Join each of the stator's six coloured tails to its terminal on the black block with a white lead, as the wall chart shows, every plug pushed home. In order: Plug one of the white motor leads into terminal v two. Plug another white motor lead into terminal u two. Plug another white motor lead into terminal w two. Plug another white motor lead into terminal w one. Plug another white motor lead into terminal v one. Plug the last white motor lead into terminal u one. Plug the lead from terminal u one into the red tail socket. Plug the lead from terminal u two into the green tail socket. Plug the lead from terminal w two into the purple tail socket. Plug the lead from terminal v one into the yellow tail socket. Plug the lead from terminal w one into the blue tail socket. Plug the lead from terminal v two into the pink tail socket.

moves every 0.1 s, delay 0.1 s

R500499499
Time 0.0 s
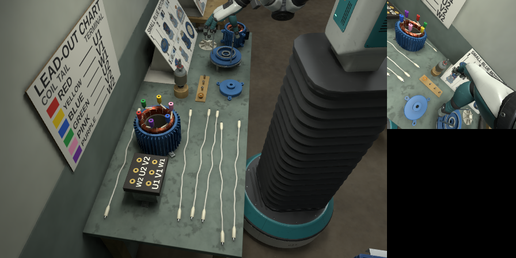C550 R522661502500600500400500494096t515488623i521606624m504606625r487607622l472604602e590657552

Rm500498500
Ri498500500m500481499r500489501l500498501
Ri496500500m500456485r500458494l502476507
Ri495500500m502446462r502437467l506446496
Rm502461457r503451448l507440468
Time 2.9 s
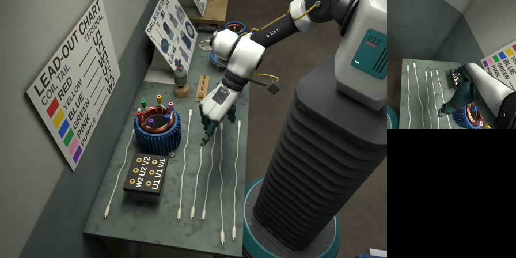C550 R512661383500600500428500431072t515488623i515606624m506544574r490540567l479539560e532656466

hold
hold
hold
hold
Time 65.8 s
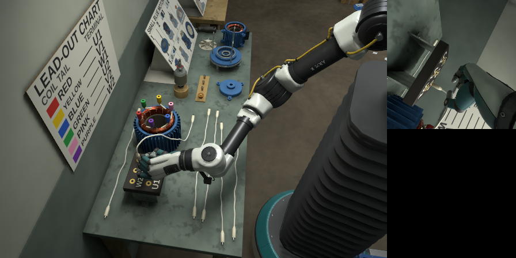C550 R457689381430525567432507427012t517528606i517567608m507543574r490540566l478539560e558657425

R503493497
hold
R501497499
hold
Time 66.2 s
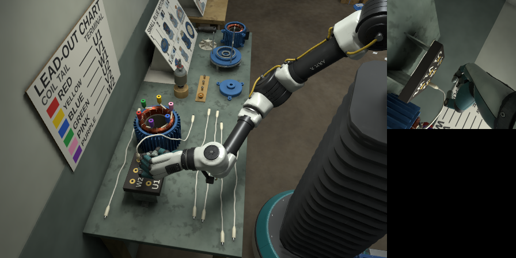C550 R458686380431525567432507427012t517528606i517567608m507543574r490540566l478539560e558657425

hold
R499500501
R497503503500500501500
R495506505499500502500
R493509507499500503500
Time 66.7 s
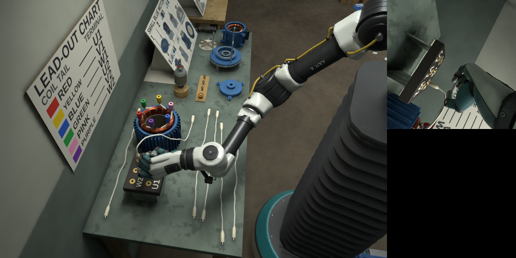C550 R457687381430525567432506427012t517528606i517567608m507543574r490540566l478539560e558657425

R492512509499499504500
R491514511500499504500
R491514511500500504500
R490512511499500503500
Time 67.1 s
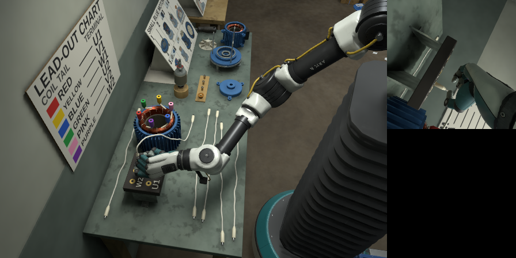C550 R453692385429522567432502427012t517528606i517567608m507543574r490540566l478539560e557657425

R490509510499500502500
R490505510
R492502508
R496500505
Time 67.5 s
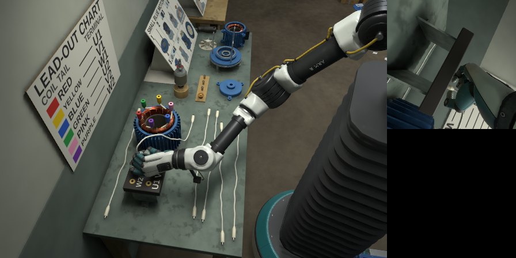C550 R449696389429521567432500427012t517528606i517567608m507543574r490540566l478539560e556656423

hold
hold
R501498500t500505500i500495500
hold
Ri501495500
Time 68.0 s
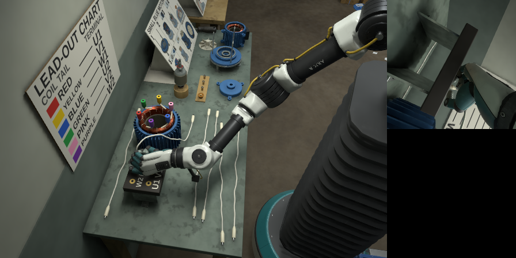C550 R448697390428521567432500427011t517528607i517565608m507543574r490540566l478539560e555656423

Ri501495500
Rt500501500i501495500
Rt500502500i500495500
Rt500503500i500499500
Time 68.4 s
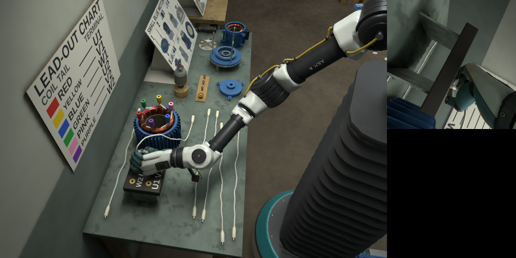C550 R448697390428521567432500427003t517533607i519559608m507543574r490540566l478539560e555656423

Rt500504500
Rt501506496i502492495m500500499r500500499l501500499
Rt502514491i503483490m500500497r500500497l501500497
Rt503520486i505479484
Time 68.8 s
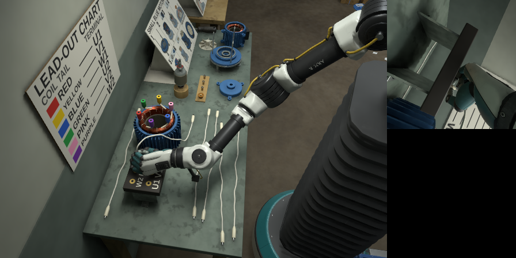C550 R448697390428521567432500427000t517535607i519558608m507543574r490540565l479539560e555656423

Ri504480486m500500497r500500497l501500497
Rt503520487i505479485m500500497r500500497
Ri505479485m500500497l500500498
Rm500500497r500500497l500500498
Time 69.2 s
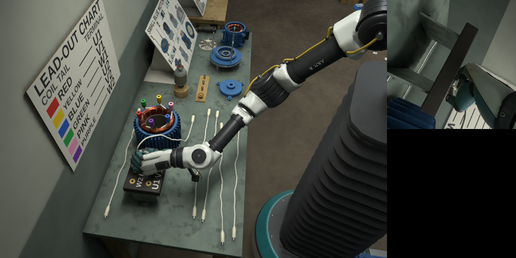C550 R448697390428521567432500427000t518536606i519556608m507543569r490540561l480539556e555656423

hold
Rm500500497r500501497l500501498
hold
R501499499
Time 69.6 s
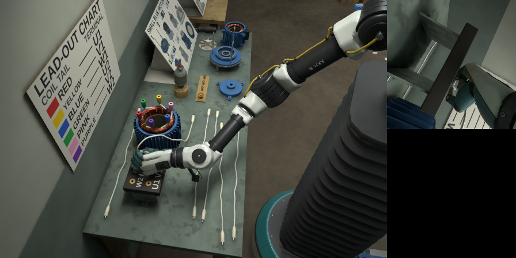C550 R448697390428521567432500427000t518536606i519556608m507543566r490540558l479540553e555656423

R501500499m500501498r499501499l500501499
R501501499
R501502499
R501503499m500501499r500502499l500501499
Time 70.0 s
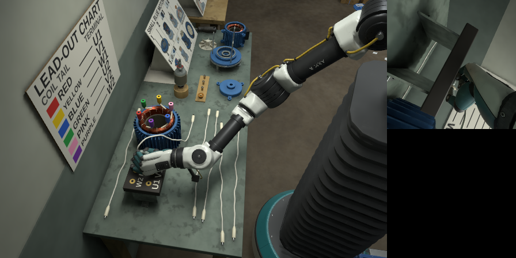C550 R448697390428521567432500427000t518536606i519556608m507544563r490541557l478541552e555656423

R501504499
R501505500
R501505500
R501506500
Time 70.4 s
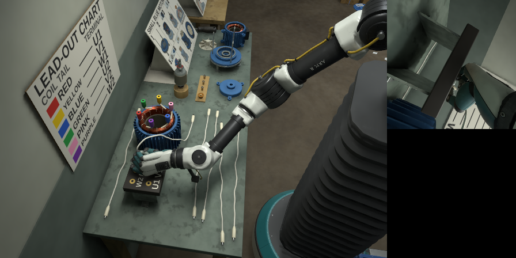C550 R448697390428520567432500427000t517536606i519556608m507545562r490543556l478542551e555656422

R501507499
R501508499
R501508500
R502508500
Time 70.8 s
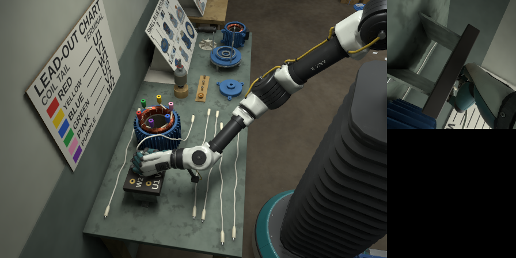C550 R448697390428520567432499427000t516536606i519556608m507545562r490543556l478542551e555656421

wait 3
R502505500
R502503500
R502501500
R502499500t504516491i504483489
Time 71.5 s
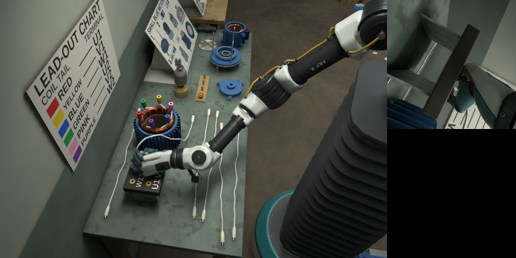C550 R448697390428521567432499427000t515536605i519556608m507545562r490543556l478542551e555656422

R501498500t501506497i501494497
Rt500499500i500501500
Rt500497500i500503500
Rt499495500i499505500
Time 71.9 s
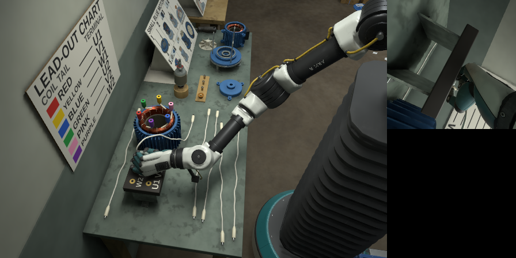C550 R448697389428521567432500427001t516535606i518557608m507545562r490543556l478542551e555656423

R501499500t500490501i499511499m500499505r500498504l501498502
Rt501493501i499509499m500498507r500499504l500499503
Rt502498500i500504499m500499508r500498507l500498505
R502497499m499500506
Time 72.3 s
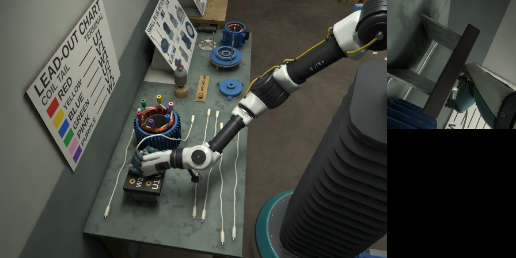C550 R448698390428521567432500427012t515527606i518565608m507544565r490541558l479541552e556656423

R504497497t501501500i500499500m499500504r500499505l500500502
R506496496m500500503r500500502l500500502
R509494493r500500502
R511492490
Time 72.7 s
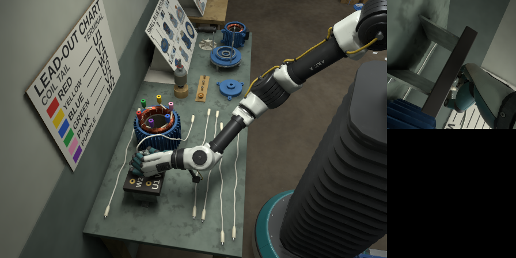C550 R449697389428521567432500427013t517527606i517567607m506543573r490540565l478540557e556656423

R513489487l501499502
R514487487
R513484488
R512482489
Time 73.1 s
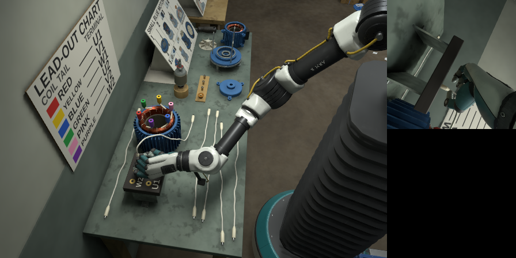C550 R454694385428521567432500427013t517527606i517567607m506543574r490540566l479539559e558657424

R510483491
R509485493
R506488495
R504491496
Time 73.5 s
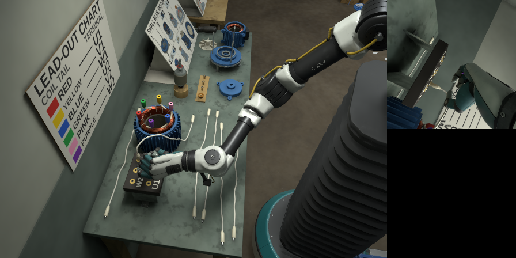C550 R457688381428521567432500427013t517527606i517567607m506543574r490540566l479539560e559657425

hold
hold
R501498499
hold
hold
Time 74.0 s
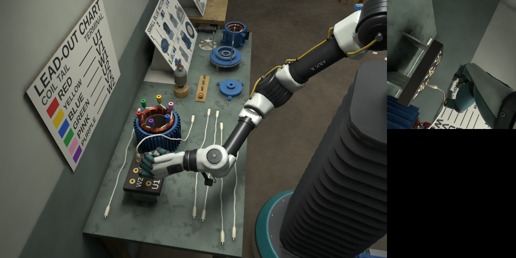C550 R458686380428521567432500427013t517527606i517567607m506543574r490540566l479539560e559657425

R503499498498500499500
R505499496496500497500
R508499494493500494500
R510500492491501492500
R511500491488502490500
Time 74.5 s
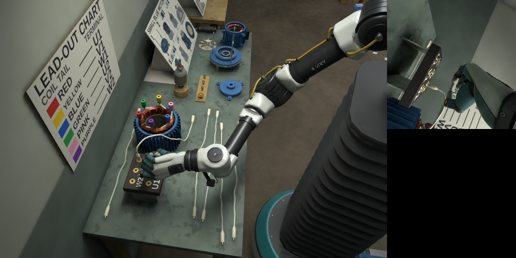C550 R460686379429527565432499427013t517527606i517567607m506543574r490540566l479539560e559657426

R511501490487502489500
R512501490487501489500
R512502490487501489500
R512501490486502489500
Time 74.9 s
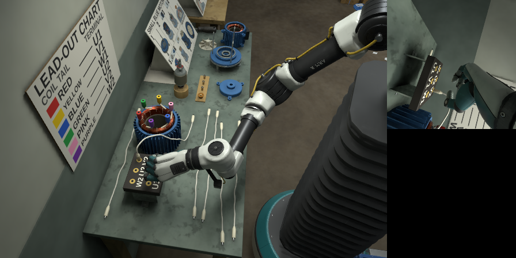C550 R464688375436547560430497429013t517527606i517567607m506543574r490540566l479539560e559657427

R511501490486502488500
R511502489486501488500
R511502489487501489500
R511502490487502489500
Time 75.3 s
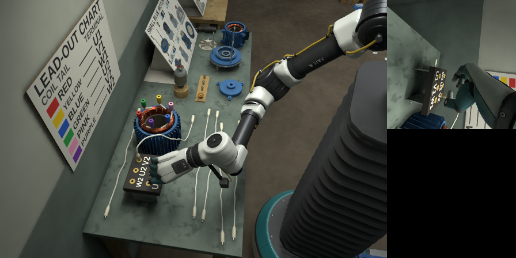C550 R469690371446568550428495431013t517527606i517567607m506543574r490540566l479539560e556654429

R512502490486502488500
R511502491486502488500
R512503491487501488500
R512504491487501489500
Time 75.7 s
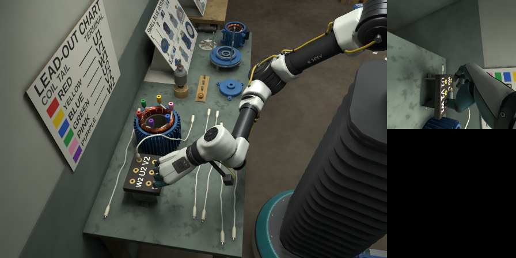C550 R474693367459583538425493434013t517527606i517567607m506543574r490540566l479539560e554651433

R514506491486502489500
R514508492486502489500
R515509492486501488500
R515510492486501488500
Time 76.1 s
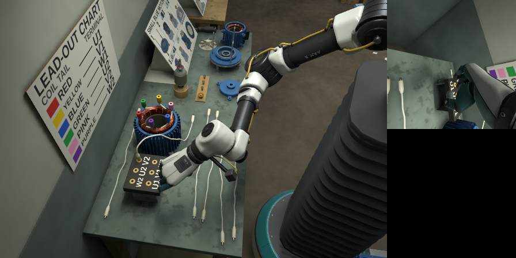C550 R479696363473594522423493436013t517527606i517567607m506543574r490540566l479539560e551646437

R515511492486502488500t500499500i500501500
R514512492486502489500
R514513492486501489500
R514513493487501489500
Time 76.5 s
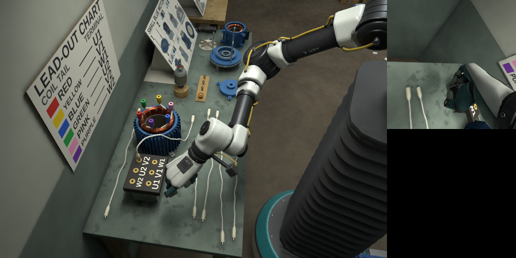C550 R485701359489599504421494439014t517527606i517567607m506543574r490540566l479539560e550643442

R514513493487502489500
R514514493487502489500
R514515493487501489500
R513518493488501490500
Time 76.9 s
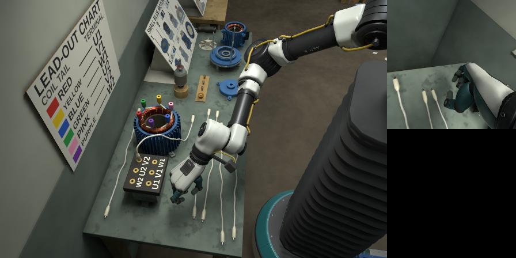C550 R491707356504599486419495442014t517526606i517568607m506543574r490540566l479539560e551643444

R510522495491501493500
R506526497495501496500
R503526499498500498500
R502521500
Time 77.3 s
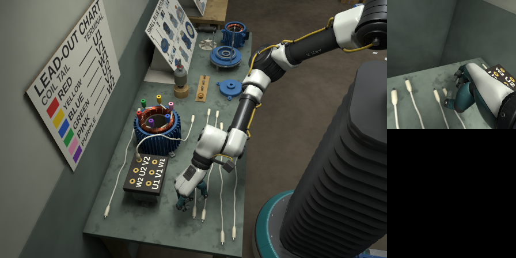C550 R495716353514595473417496444014t517526606i517568607m506543574r490540566l479539560e556648442

R502513500
R501506500
hold
hold
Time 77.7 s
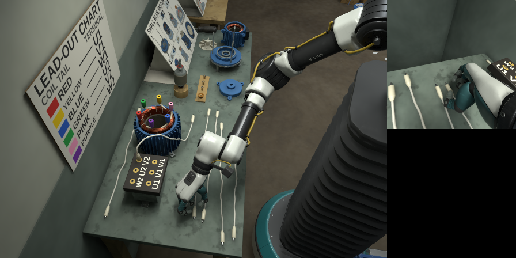C550 R496722354515595473418497443014t517526606i517568607m506543574r490540566l479539560e559652439

hold
R502501500500502500500
R503504500500504500500
R503507501500504500500
R502507501500503501500
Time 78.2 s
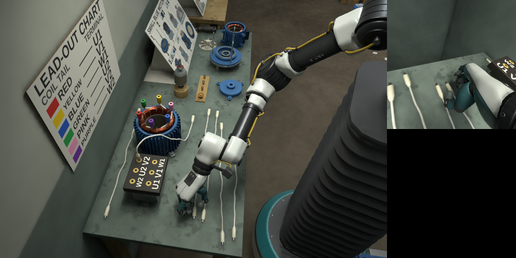C550 R496724354514595472416497446014t517526606i517568607m506543574r490540566l479539560e560653438

R502507500500502501500
R502506500
R501506499
R501505500
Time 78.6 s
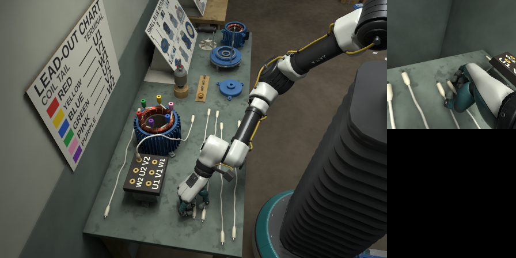C550 R496727354513595472415496448014t517526606i517568607m506543574r490540566l479539560e562655437

R501503500
R501502500
hold
hold
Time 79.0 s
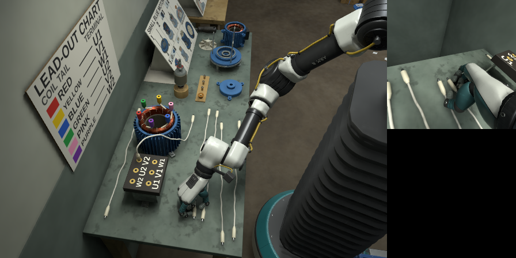C550 R496728354513595472415496448014t517527606i517568607m506543574r490540566l479539560e563656436

hold
hold
Rt500505500i500495500
hold
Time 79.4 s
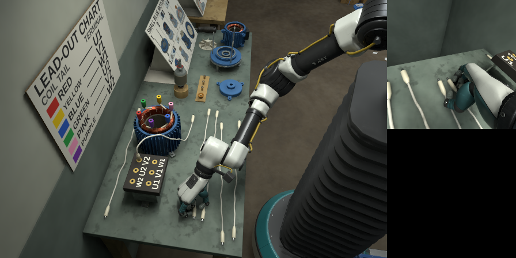C550 R496728354513595472415496448014t517527606i517568607m506543574r490540566l479539560e563656436

Ri501495500
Rt500499500i501495500
Ri500495500
Ri500495500
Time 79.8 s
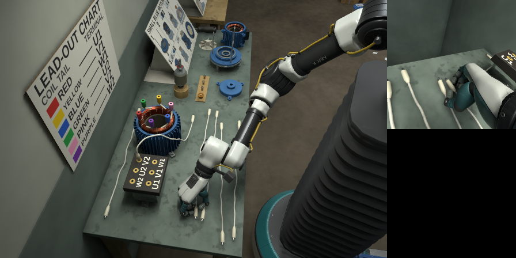C550 R497728355513595472415496448009t518528607i518562608m506543574r490540566l479539560e563656436

Ri500495500
Ri501495500
Ri501495500
Ri501495500
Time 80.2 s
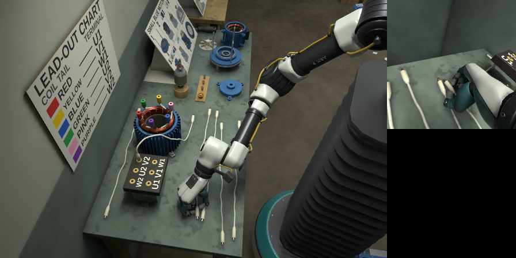C550 R496728354513595472415496448008t518527606i519556608m507543574r490540566l479539560e563656436

Rt500502500i500499499
Rt500505499i500497498m500500498r500500498l500501498
Rt500506498m500500497r500500497l501500497
Ri501496498m500500497r500500497l501500497
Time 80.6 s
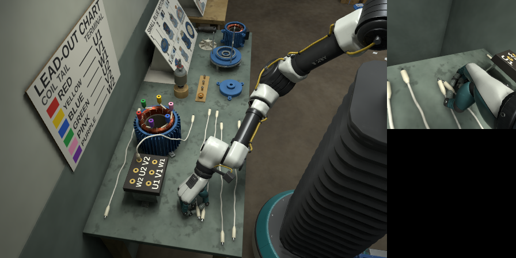C550 R496728354513595472415496448006t518528606i519553608m507543574r490540566l479539559e563656436

Rt500503499i501495498m500500497r500500497l500500497
Rt499503499m500500497r500500497
R500500499m500500497r500500497l500500498
Ri501494497m500500497r500500497l500501498
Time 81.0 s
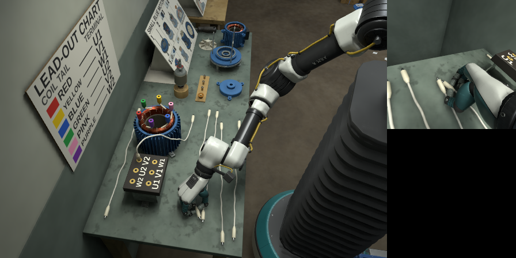C550 R496729354513595472415496448002t519532606i519554609m507544570r490540562l479539555e563656436

hold
Rt499503499m500500497r500501498l500501499
R500499499
R500496499
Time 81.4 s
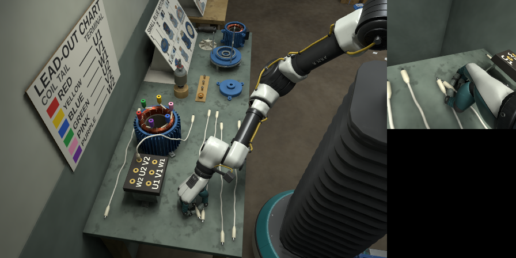C550 R496728354513595472415496448001t518532606i519554609m507544567r490540559l479540553e563656436

R500494498i501493496m500501499r499502499l500501499
R500491498
R501489498
R501488499
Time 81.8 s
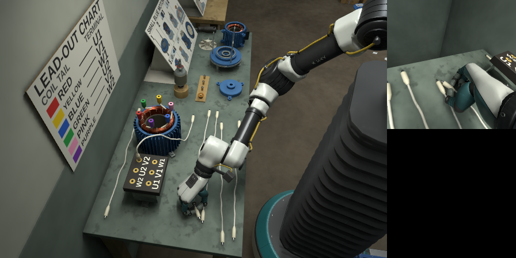C550 R496727354513595472415496448001t518533607i519554609m507544564r490542557l478541552e562655437

R502488499
R501488500
R501488500
R500488499
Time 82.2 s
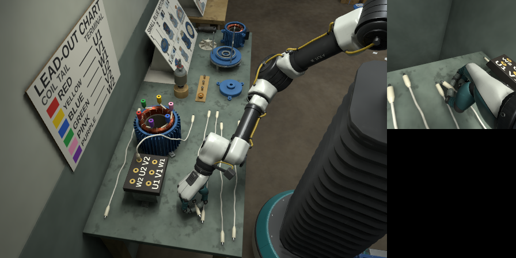C550 R496723354513595472415496448001t518533607i519554609m507545564r490542557l478541552e561653439

R500489499
R501489500
R501492500
hold
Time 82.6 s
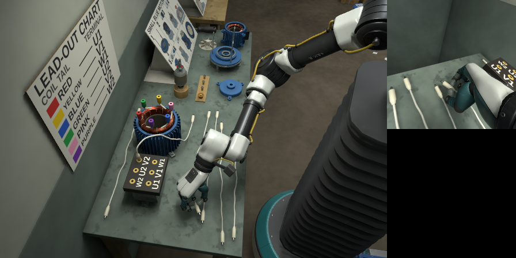C550 R496719354513595472415496448001t518533607i519554609m507545564r490542557l478541552e559650441

hold
hold
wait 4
R500494500502500501500t501504497i502491495
R499487500503500502500t501508496i503488493m500500501
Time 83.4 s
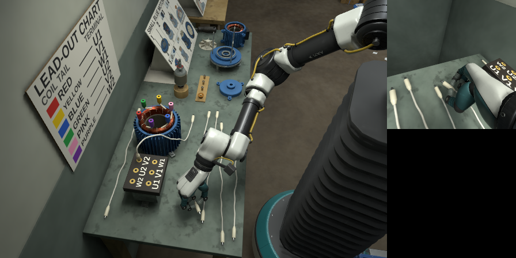C550 R496718354513595472415496448001t518533607i519554609m507545564r490542557l478541552e558650442

R497477500506499504500t501511494i503485491m499500500
R496469500508498506500i503485490m500500499r500501499
R494464500510498507500l500500499
R493464501511498508500
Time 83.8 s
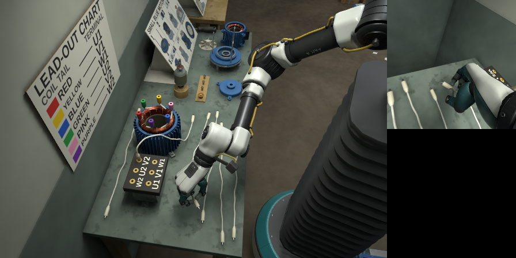C550 R494709355507598480416495447001t517533607i519553610m506545564r490543557l478541552e555645444

R492469502513498509500
R490474503514498510500
R490480503514497510500
R490482504514497510500
